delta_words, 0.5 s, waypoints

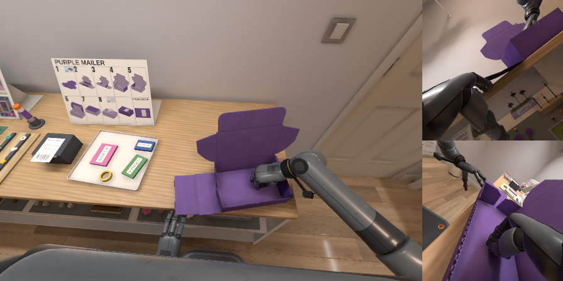R 187 666 271, -6 100 1, -99 -6 14, 0, tips 15 46 122, 24 51 125, 6 51 124, -13 52 121. L -113 721 127, 9 72 69, -9 70 -71, 96, tips 17 13 122, 29 -106 123, 6 -106 124, -18 -107 121. Base. Camera 1504, 0 81 59, 100 0 0

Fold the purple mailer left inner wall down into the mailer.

R right 1 down 8 near 1 tipaway 0t504516493i499490496m500494497r500500500 L left 17 up 29 away 17 tipnear 3 cw 17 tipleft 1 close 1t500500501i500500500m500500500r500500500 B500500500
